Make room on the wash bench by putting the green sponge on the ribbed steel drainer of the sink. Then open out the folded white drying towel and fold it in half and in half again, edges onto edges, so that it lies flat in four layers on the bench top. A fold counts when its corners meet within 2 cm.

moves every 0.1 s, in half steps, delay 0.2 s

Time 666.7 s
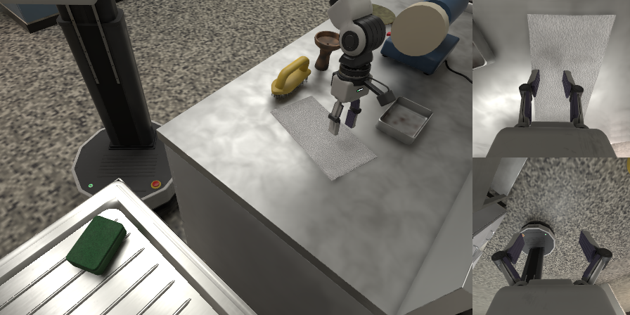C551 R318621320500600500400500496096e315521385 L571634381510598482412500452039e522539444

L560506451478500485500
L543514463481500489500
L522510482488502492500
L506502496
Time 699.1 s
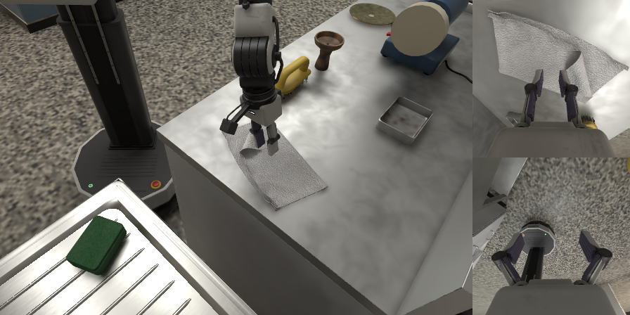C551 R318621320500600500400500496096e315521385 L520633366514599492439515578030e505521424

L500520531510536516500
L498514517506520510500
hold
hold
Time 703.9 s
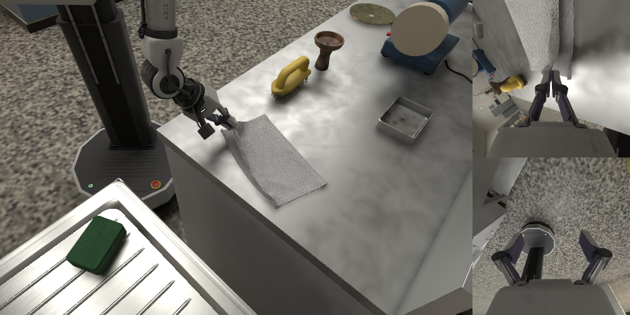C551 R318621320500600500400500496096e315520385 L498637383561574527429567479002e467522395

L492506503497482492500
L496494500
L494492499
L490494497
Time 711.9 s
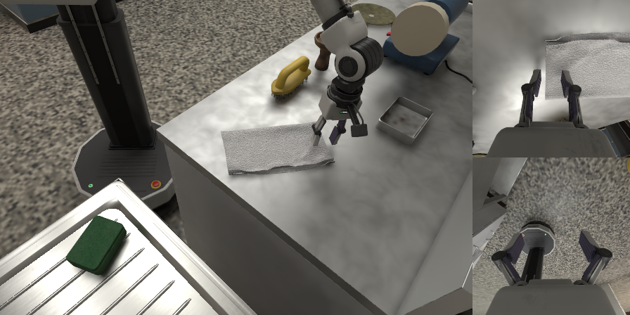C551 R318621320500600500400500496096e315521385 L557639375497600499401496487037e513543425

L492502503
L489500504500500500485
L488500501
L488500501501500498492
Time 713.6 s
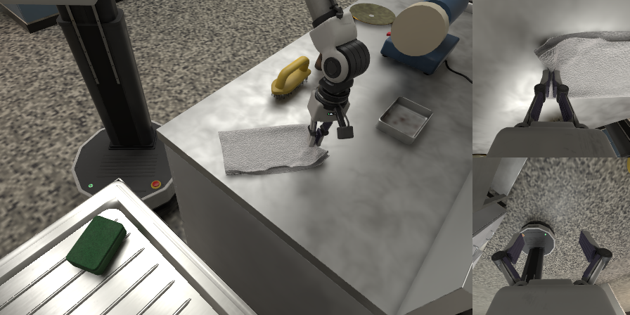C551 R318621320500600500400500496096e315521385 L551638374497600500401497489004e513538426

hold
hold
hold
L485470504502498487500
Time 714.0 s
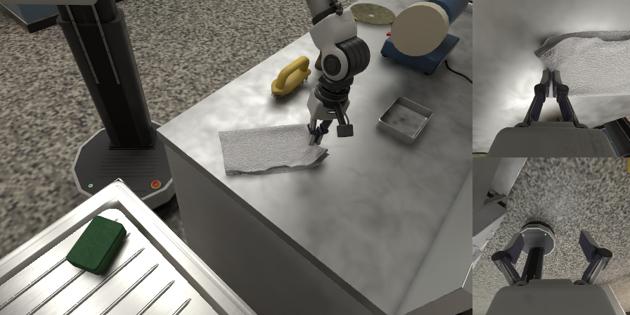C551 R318621320500600500400500496096e315521385 L551638373497600500401497489004e512538426

L472446502504498473500
L453430497505498462500
L438432494505498458500
L427438489506498456500
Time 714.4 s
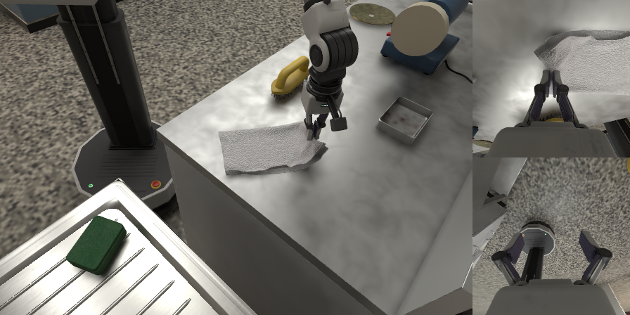C551 R318621320500600500400500496096e315521385 L547631373509600502401509488005e513531429

L421450488508498457500
L415466487508496457500
L410480487506496456500
L410504489505496458500
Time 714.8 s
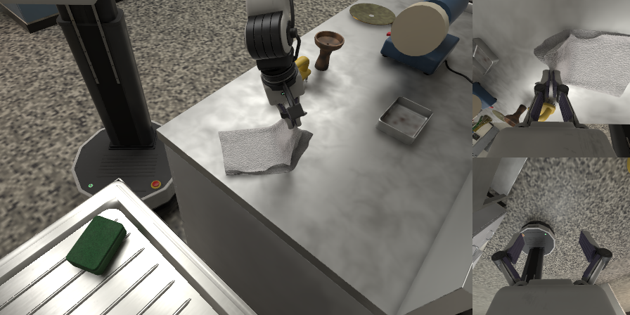C551 R318621320500600500400500496096e315521385 L532619370540591506409540487004e505517427

L413524491506498461495
L420542490506498470500
L427552491503498479500
L439560492
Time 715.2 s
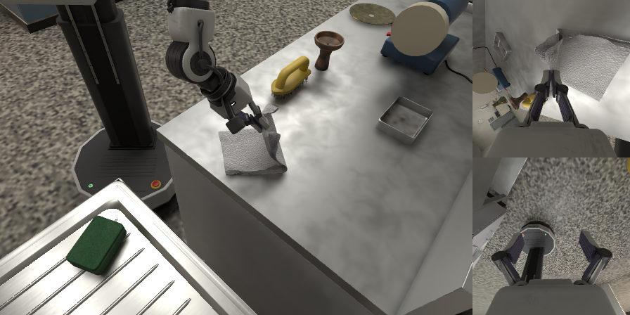C551 R318621320500600500400500496096e315521385 L514622368566575511426567488003e481513407

L447566494
L463560498
L479546498499500502514
L488522501
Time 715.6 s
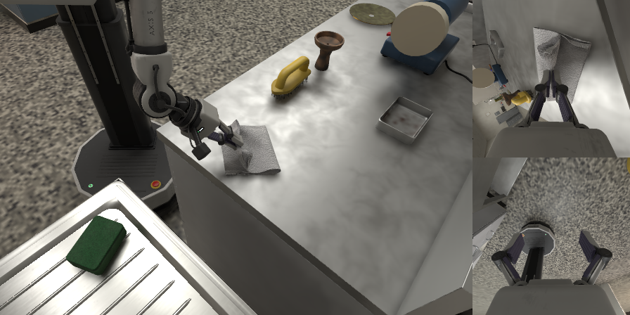C551 R318621320500600500400500496096e315520385 L501636365570570512431571488003e461526391

L493498501
L493492501
L488494501
L472490498
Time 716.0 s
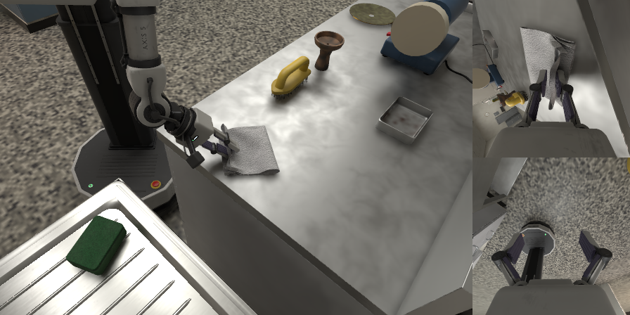C551 R318621320500600500400500496096e315520385 L499639365570570512431571488017e459528390

L458482495
L456464494
L463452498
L479464501
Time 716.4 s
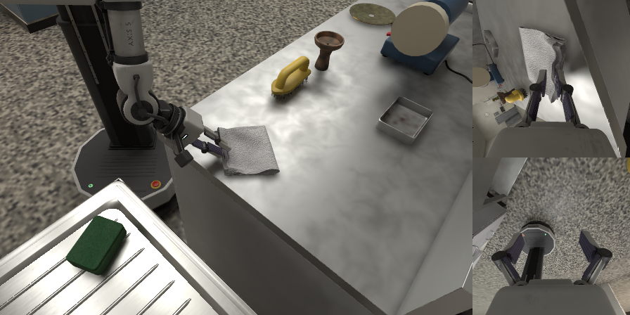C551 R318621320500600500400500496096e315520385 L491635363570570512431571488017e452524390

hold
hold
hold
hold
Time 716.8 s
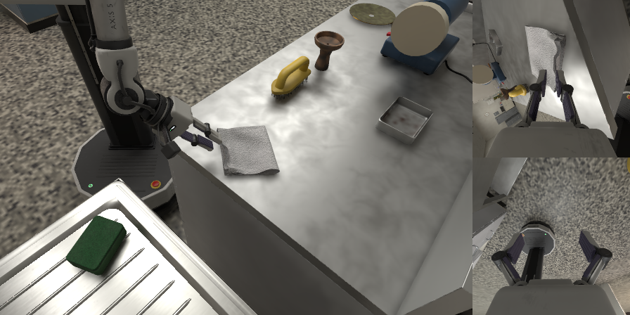C551 R318621320500600500400500496096e315520385 L489631363570571512430571488017e450521391

hold
L507492504493490510497
L518490504485478522500
L529492505480470532497
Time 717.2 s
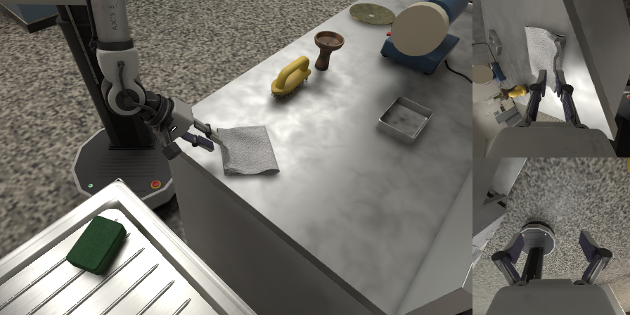C551 R317621320500600500400500496096e315520385 L489630363568572513429569485015e451520392

L533494505478466536495
L533498505476464540500
L533502505474464539500
L533504505474464539500
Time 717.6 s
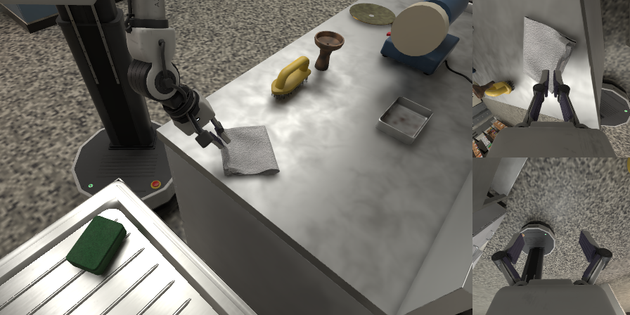C551 R318621320500600500400500496096e315520385 L495629364548587514422549462008e465515397

L531506504477464538500
L529510505477464538500
L529512505475464537492
L525510503477468533500
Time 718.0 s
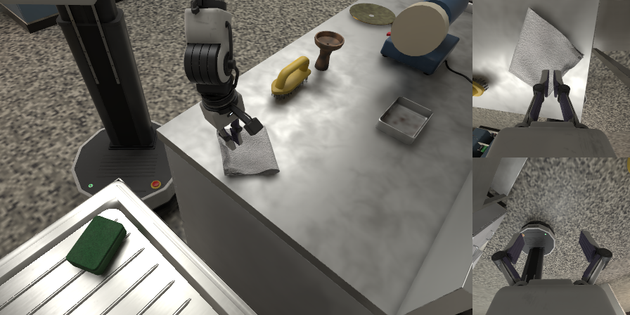C551 R318621320500600500400500496096e315520385 L502631364518598507426518435008e485515409

L521512503482474527500
L510526503490484515500
L501540503
L497536501
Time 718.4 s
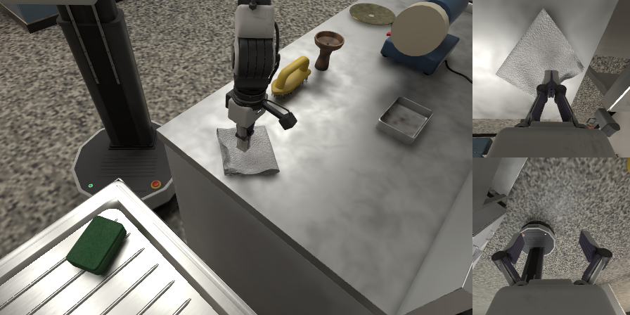C551 R318621320500600500400500496096e315521385 L508635364496600494441492420000e501520420

L496524503498500499517
L493508496498500499500
L488498492501500498534
L487502489504500497500
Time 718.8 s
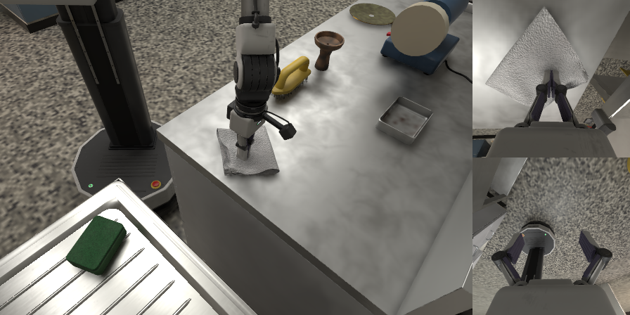C551 R318621320500600500400500496096e315521385 L507641364495600493442491419006e501525417

L486502487505500498517
L485502486505500498500
L485504486504502495523
L485506486
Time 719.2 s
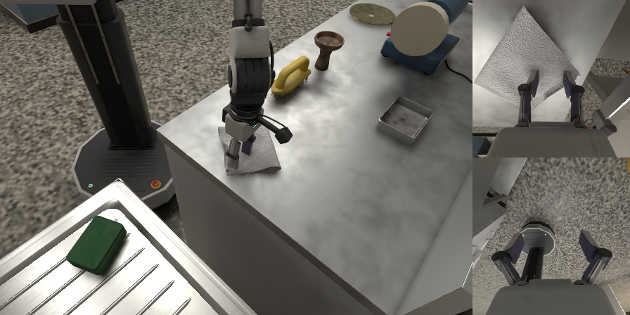C551 R318621320500600500400500496096e315521385 L505641361497600496442494419051e497525413

L486506487502500496500
L490502493
L494498499500500500497
L496474503
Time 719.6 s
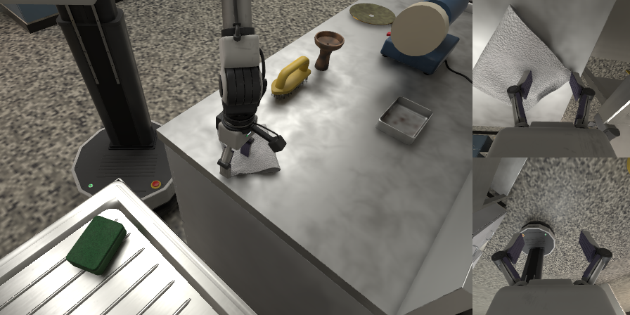C551 R318621320500600500400500496096e315520385 L503642357500600498441498419069e492526408

L498454504
L498460504500500500500
hold
hold
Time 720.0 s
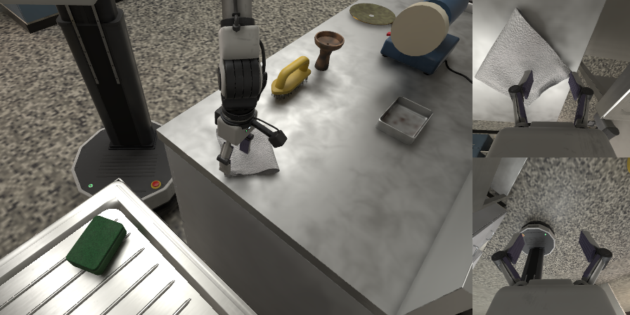C551 R318621320500600500400500496096e315521385 L502637357499600498441498419066e492523409

L497498501500500500503
L497496505500498500495
L493488519500486500500
L488480534500472500481
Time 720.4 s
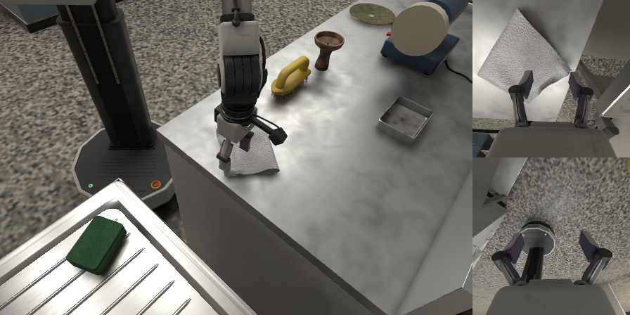C551 R318621320500600500400500496096e315521385 L502636357499600499442498419068e492522410

L482478545500462500500
L481480553501456498489
L478484558503452499500
L477490560503452499488
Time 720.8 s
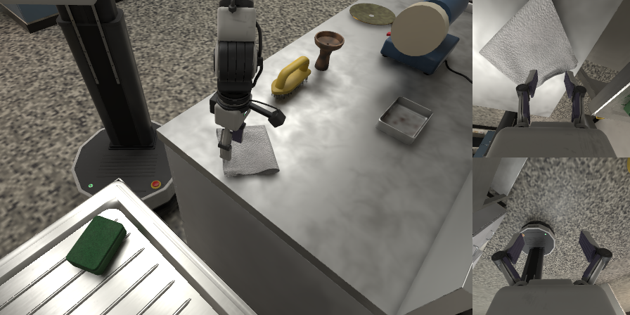C551 R318621320500600500400500496096e315520385 L500633364499600498460498408046e495518415

L479506557502452501500
L482520551502452501492
L489532537502458501500
L492536521503466499500
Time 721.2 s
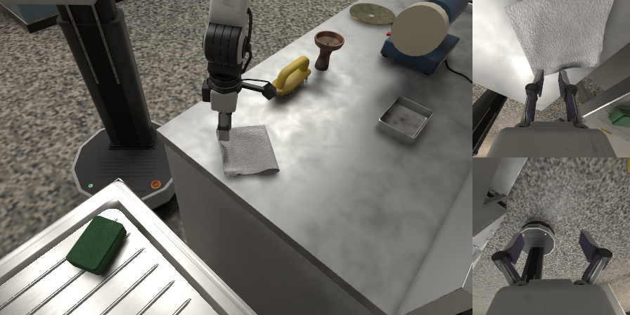C551 R318621320500600500400500496096e315521385 L496633375500600499494499400024e501515423

L496530509503480499500
L496520505500492500500
L498512504
L499506506
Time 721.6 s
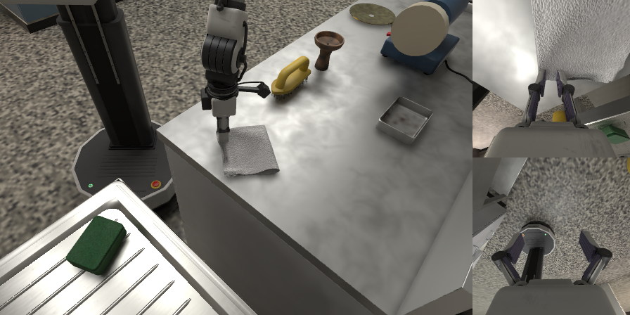C551 R318621320500600500400500496096e315521385 L495640379500600501515500401020e501518421

L497504505
L498506504
hold
hold
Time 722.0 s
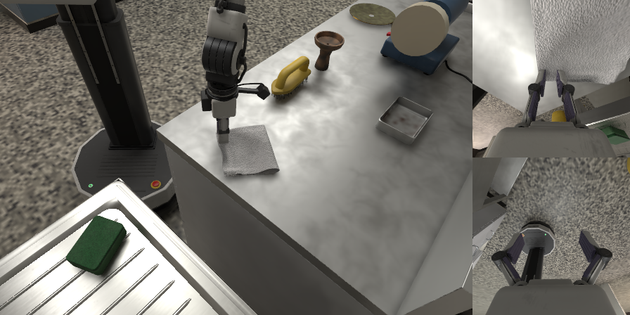C551 R318621320500600500400500496096e315521385 L495641379500600500515500401020e501519420

L519482494500500500505
L541460480500500500513
L564452465
L579456456501500498508
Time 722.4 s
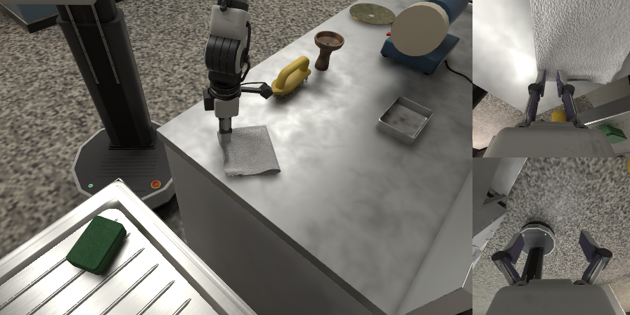C551 R318621320500600500400500496096e315521385 L497639377500600500515500401025e502519422

L589474450
L589496450501500498505
L568526462
L543546476
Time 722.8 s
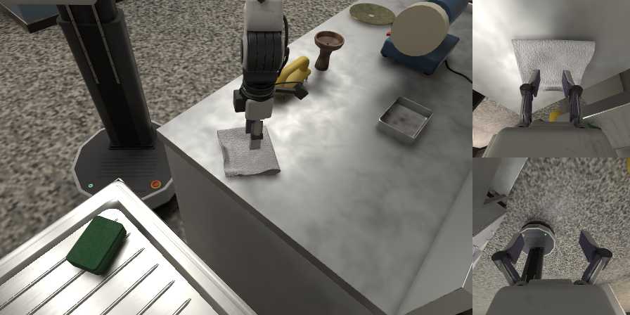C551 R318621320500600500400500496096e315521385 L517632366500600500515500401046e503522421

L518544491
L503528499
L496512503
L498506504
